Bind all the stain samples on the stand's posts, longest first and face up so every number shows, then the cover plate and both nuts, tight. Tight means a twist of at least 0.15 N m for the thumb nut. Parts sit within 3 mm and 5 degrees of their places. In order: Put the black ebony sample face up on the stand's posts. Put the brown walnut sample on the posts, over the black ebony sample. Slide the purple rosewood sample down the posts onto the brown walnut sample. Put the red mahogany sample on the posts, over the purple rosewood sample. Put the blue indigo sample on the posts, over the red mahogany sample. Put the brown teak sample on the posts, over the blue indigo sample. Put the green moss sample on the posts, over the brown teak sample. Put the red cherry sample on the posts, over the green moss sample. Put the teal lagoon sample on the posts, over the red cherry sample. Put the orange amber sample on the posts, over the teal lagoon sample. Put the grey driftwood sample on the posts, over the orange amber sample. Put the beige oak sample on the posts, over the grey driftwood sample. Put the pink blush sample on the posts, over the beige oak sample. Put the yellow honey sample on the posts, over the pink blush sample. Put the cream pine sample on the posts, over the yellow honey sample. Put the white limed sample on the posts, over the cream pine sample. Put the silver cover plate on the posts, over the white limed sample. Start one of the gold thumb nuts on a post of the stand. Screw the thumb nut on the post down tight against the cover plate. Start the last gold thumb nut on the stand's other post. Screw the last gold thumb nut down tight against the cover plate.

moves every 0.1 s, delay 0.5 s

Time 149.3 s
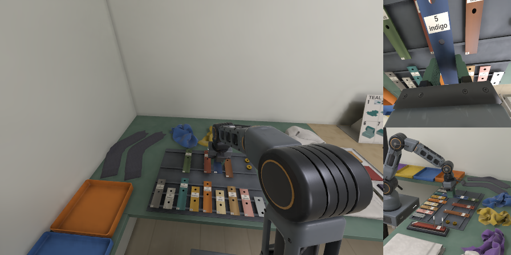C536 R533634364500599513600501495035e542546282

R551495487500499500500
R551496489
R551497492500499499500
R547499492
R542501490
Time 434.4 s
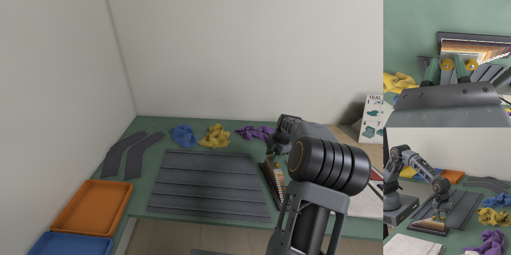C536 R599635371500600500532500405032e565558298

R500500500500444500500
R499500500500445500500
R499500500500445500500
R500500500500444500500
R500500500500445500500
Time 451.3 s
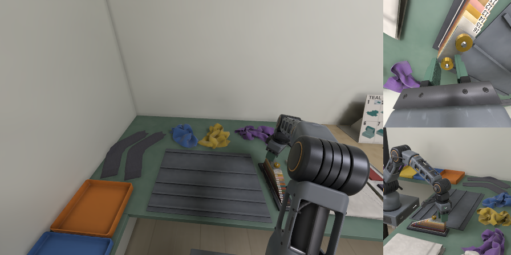C536 R599635372500600500430500429032e565558299

R500500500500444500500
R501500500500445500500
R501500500500445500500
R501500500500445500500
R500500500500445499500
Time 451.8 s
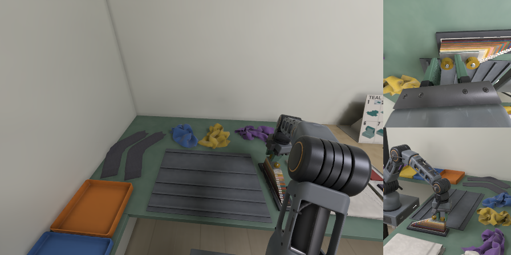C536 R599635371500600500523500403032e565558298

R500500500500444499500
R499500500500445500500
R500500500500445500500
R500500500500445500500
R500500500500444500500
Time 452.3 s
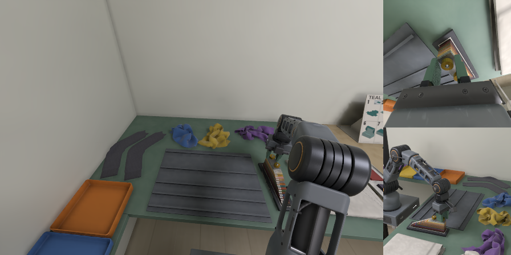C536 R599635371500600500595501468032e566558298

R500500500500444500500
R500500501500445500500
R500500501500445500500
R500500500500445500500
R500500500500445499500
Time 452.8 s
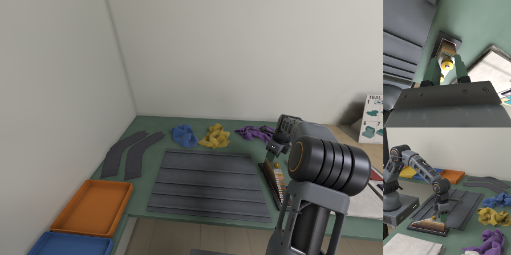C536 R599635371500600500577500564032e565558299

R500500500500446500500
R500500500500455500500
R500500499500468500500
R500500499500483500500
hold
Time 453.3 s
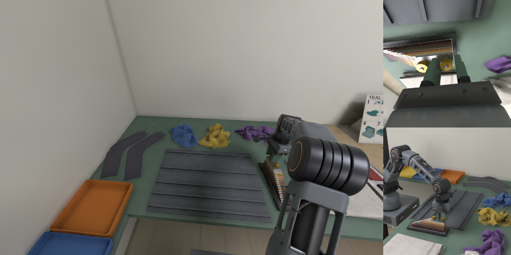C536 R599635372500600500486500599032e566558299

hold
R500500500501500500493
hold
R500499500500500500500
R500500500499500500493
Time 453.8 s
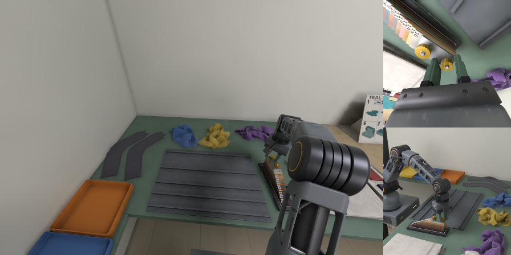C536 R599635371500600500426500567032e566558299

R500500500500500500493
hold
R500500500500500500493
hold
hold
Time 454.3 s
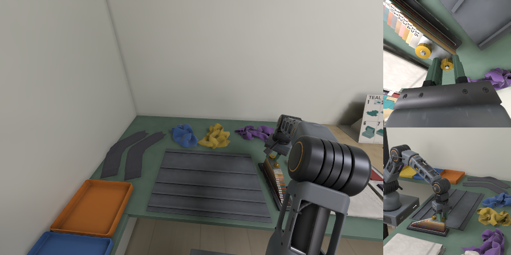C536 R599635371500600500425500566025e565558298

hold
hold
R500501500
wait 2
R500501500500511500500
R500501501500524500500
R500501501500539500500
R500500501500549500500
R500500501500553500500
R500501501500554500500
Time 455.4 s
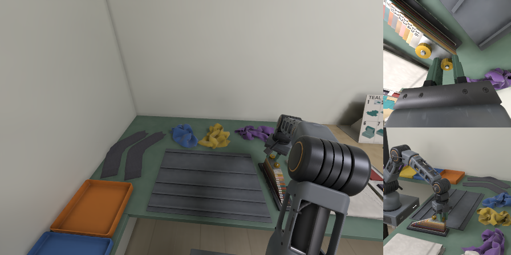C536 R599635371500600500425500566023e566558299

R500501501500555500500
R500501502500554500500
R500501502500554500500
R500501501500552500500
R500501501500543500500
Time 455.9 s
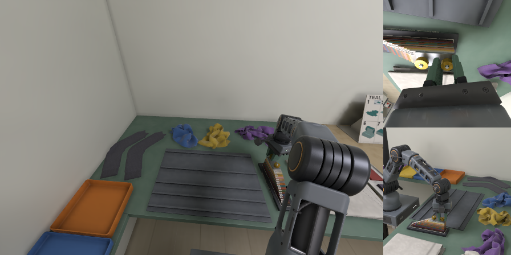C536 R599635371500600500487500599023e566558299

R500501501500532500500
R500501501500518500500
R500501501
hold
hold
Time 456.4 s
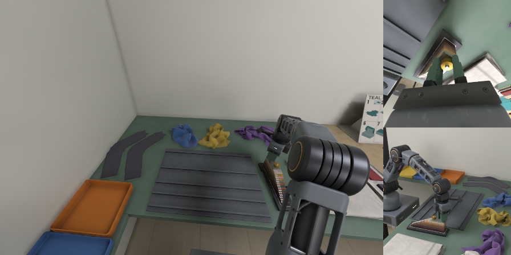C536 R599635372500600500575500566023e566558299

R500501501500508500500
R500500500500516500500
R500500500500519500500
R500500500500518500500
R500500500500511500500
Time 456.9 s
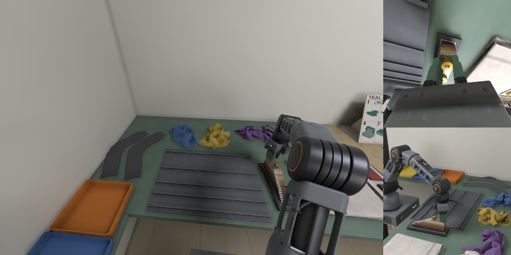C536 R599635372500600500592500540023e566558299

hold
hold
R500500499500507500500
R500501499500511500500
R500501499500509500500
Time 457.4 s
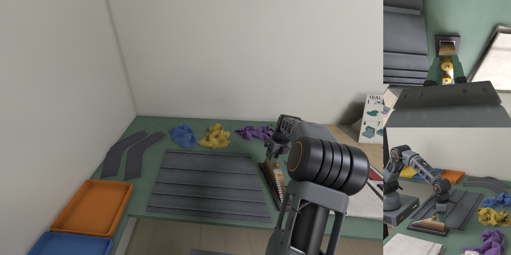C536 R599635372500600500599500517023e566558299

hold
hold
R500501499500506500500
R500501499500511500500
hold
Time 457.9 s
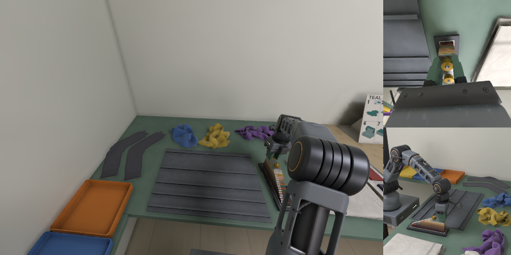C536 R599635372500600500600500507023e566558299

R500501499500504500500
hold
hold
R500501499500506500500
R500501500500510500500
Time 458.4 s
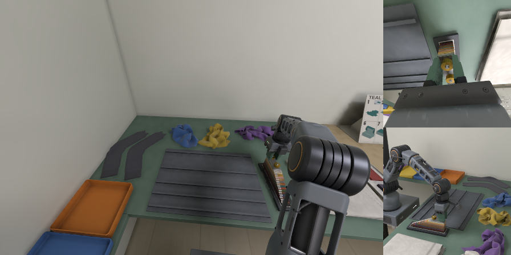C536 R599635372500600500600500496023e566558299

R500501500500508500500
R500501500500504500500
hold
hold
R500501500499506500490
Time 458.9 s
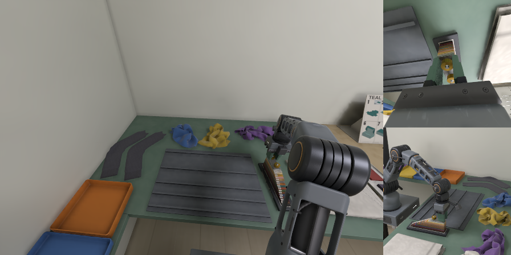C536 R599635372500600501600500491023e565558299

R500501500499511500500
R500501500500509500500
hold
hold
hold
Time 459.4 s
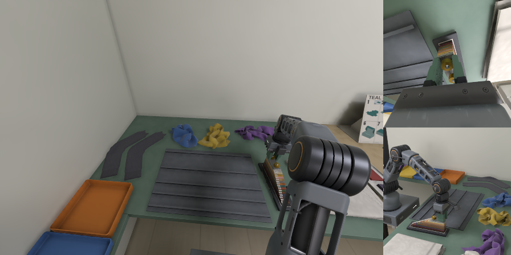C536 R599635372500600501599500484023e565558299

hold
R499500500500506500500
R499500500500511500500
R499500500500509500500
hold
hold
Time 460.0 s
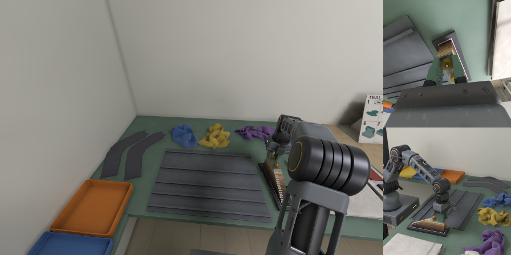C536 R599635372500600500597500474023e566558299

R499500500500500501515
R499500500500500501513
hold
hold
hold
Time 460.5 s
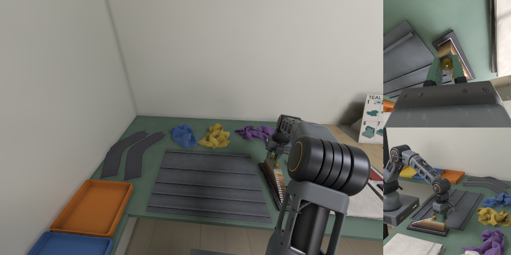C536 R599635371500600500593500464023e565558299

hold
hold
R501500499500499500500
R501500498500497500500
R501500497500494500500
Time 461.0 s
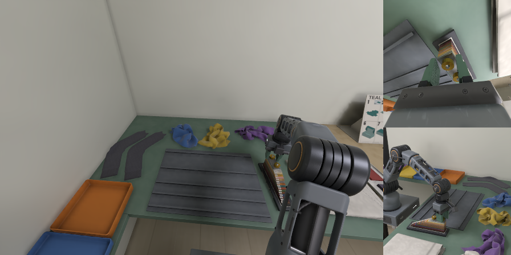C536 R599635371500600500593500464036e566558299

R500500496500492500500
R500500494500490500500
R500500492500489500500
R499500492500487500500
R498500491500485500500
R499500490500485500500
R500501489500487500500
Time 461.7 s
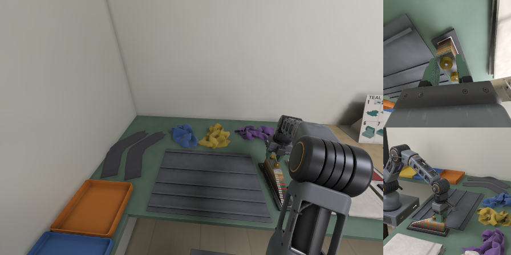C536 R599635370500600500596500473036e565557298

R500500489500492500500
R499500490
R499500491
R499500492
R500500493
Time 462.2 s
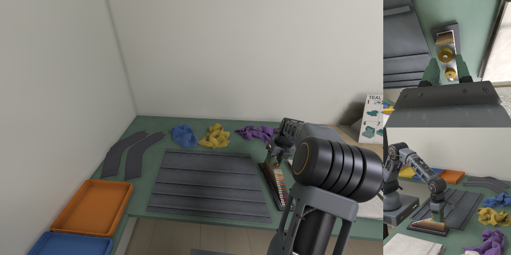C536 R599635365500600500600500498036e565555295

R501500495
R500500496
hold
R500500499
hold
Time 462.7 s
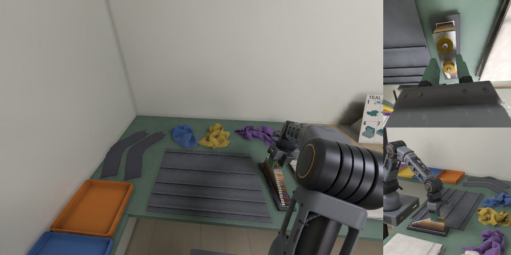C536 R598636360500600500600500503036e563553291

R500500500500500500463
R500500500
hold
hold
hold
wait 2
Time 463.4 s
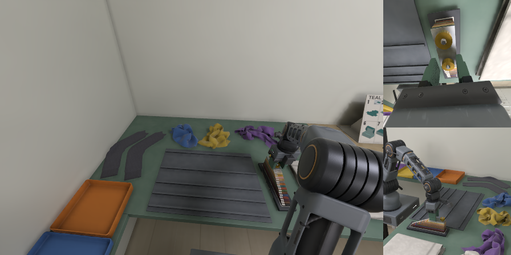C536 R599636359500600500600500503036e563552290

hold
R498500500500505500500
R499500499500509500500
R499500499500508500500
hold
hold
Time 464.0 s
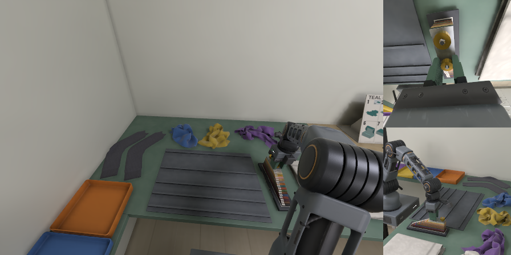C536 R599636359500600500600500503023e563552290

R499500500499506500500
R499500500499510500500
R499500500500508500500
hold
hold
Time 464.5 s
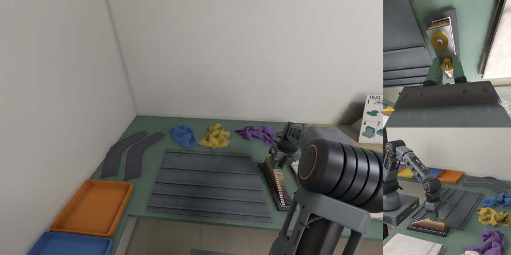C536 R599636359500600501600500495023e563552289

R499500500500506501500
R499500500500510501500
R499500500500508500500
hold
hold
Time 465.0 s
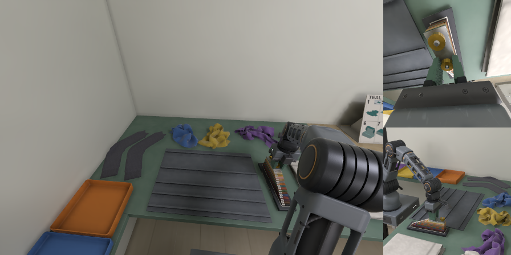C536 R599636359500600500599500486023e563552290

R499500500500501500514
R499500500500501500512
hold
R500500500
R501499500
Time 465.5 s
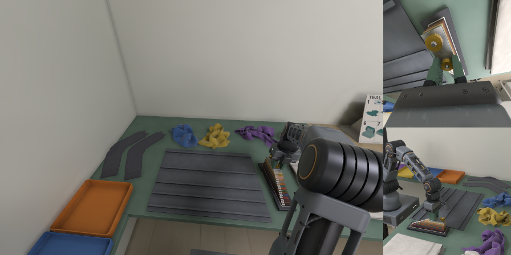C536 R599636359500600500597500477023e563552290

R501496500
R500492501
R500487501
R500483501500500500503
R500478500500498500500
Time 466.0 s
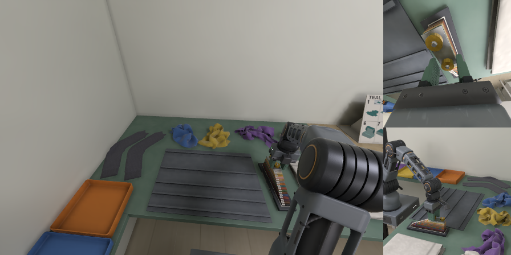C536 R599636359500600500597500476035e563552290

R501474497500497500512
R502471491500495500500
R502470484500493500512
R503472479500492500500
R503474476500493500507
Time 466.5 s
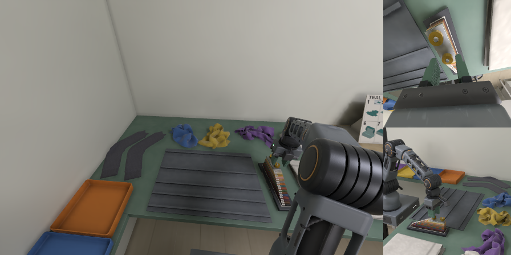C536 R599629359500600500597500477035e562551288

R503477477499494500500
R502479479499494500505
R502484483500495500500
R502488486500496500500
R501492489
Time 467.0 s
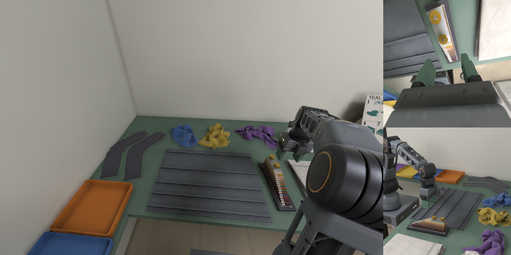C536 R600614352500600501599500488060e560547281

R501494492499498500500
R501496496
R501499499500499500505
hold
R500500500
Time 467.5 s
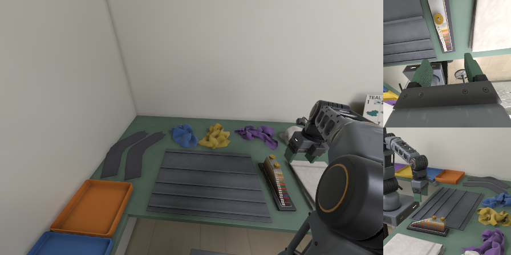C536 R601605342500600500600500497068e556544272

hold
R500500500500500500505
R500500500500500500497
hold
hold
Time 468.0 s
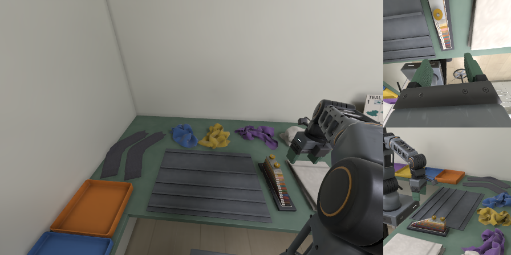C536 R602604341500600500600500499068e555544270

hold
hold
hold
hold
hold
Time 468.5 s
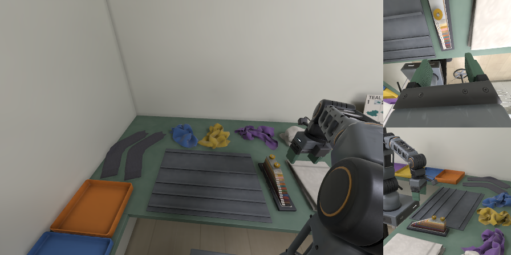C536 R602604341500600500600500499070e555544270

hold
hold
hold
hold
hold
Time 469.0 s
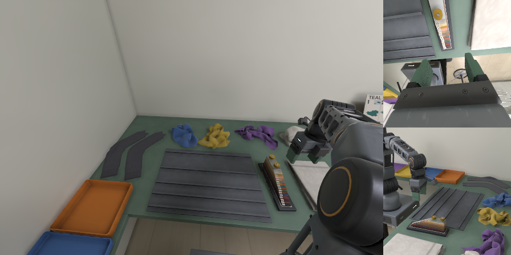C536 R602604341500600500600500499070e555544270

hold
hold
hold
hold
hold
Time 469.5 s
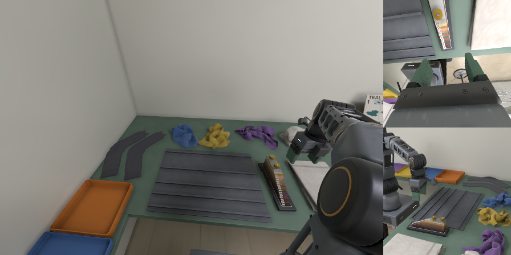C536 R602604341500600500600500499070e555544270

done
